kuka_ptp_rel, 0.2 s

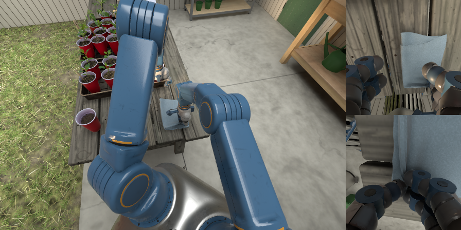R joints -43 87 -7 61 -10 54 6, 418 209 793, -9 -9 -99, 71 69 -13, 0, tips 0 -7 113, 15 10 116, -15 10 116. L joints -3 44 -42 94 15 42 95, 469 396 916, 0 0 -100, 68 -73 0, 50, tips 0 37 116, 15 -35 118, -15 -35 117. Torso joints 201. Camera 38 37 1521, 44 28 -85, 54 -84 0

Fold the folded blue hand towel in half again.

R: PTP_REL {A1 -0.15, A2 -0.49, A3 -0.06, A4 1.46, A5 -0.03, A6 -0.95, A7 0.22}
L: PTP_REL {A1 -0.02, A2 -0.04, A3 -0.01, A4 0.06, A5 -0.01, A6 -0.03, A7 0.00}
